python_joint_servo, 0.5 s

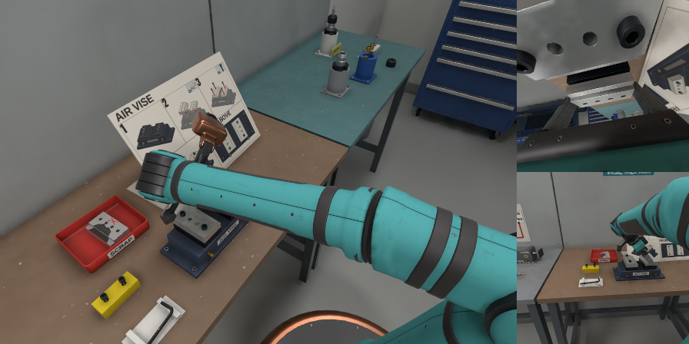R joints 11 -17 122 -40 82 103, 427 -213 952, -17 -62 -77, 96 -26 0, 96. Camera 165 256 1525, 25 -69 -68, -94 -34 0
arm.servo_j([0.186, -0.300, 2.129, -0.700, 1.424, 1.800])
arm.gripper.move(0.096)

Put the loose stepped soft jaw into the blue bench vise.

arm.servo_j([0.185, -0.298, 2.140, -0.705, 1.413, 1.809])
arm.gripper.move(0.110)
